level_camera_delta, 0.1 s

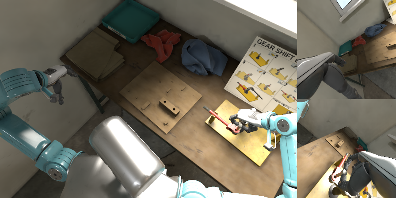R 330 861 307, 2 100 4, -71 -2 71, 5, tips 21 31 107, 25 58 109, 7 45 63. L -334 671 395, 0 100 0, -24 0 -97, 96, tips 15 12 123, 21 -106 124, 4 -106 125. Base. Camera 1830, -5 89 45, 100 5 0

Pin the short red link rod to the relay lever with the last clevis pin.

R498502499508500497495t501507495i496487491m500500500 L500500500 B500500500
